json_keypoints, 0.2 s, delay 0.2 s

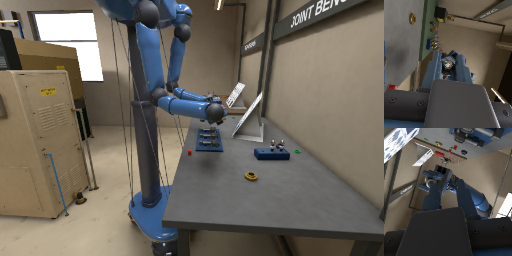R 394 -98 179, -15 93 -35, -81 -32 -50, 28. L 411 11 191, 55 -83 -3, 0 -3 100, 23. Base. Camera 568 -1009 424, -31 90 -31, 95 33 0
{"right": {"points": [411.8, -209.5, 220.2, 413.1, -90.6, 190.8, 374.1, -106.1, 166.6]}, "left": {"points": [344.1, 110.8, 194.0, 410.8, 10.3, 212.1, 410.6, 11.6, 169.3]}, "base": [0.0, 0.0, 0.000]}

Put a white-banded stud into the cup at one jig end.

{"right": {"points": [406.6, -205.7, 197.2, 425.1, -84.9, 190.9, 377.3, -87.6, 184.2]}, "left": {"points": [338.6, 113.0, 190.6, 407.2, 14.5, 200.9, 407.2, 14.4, 180.7]}}
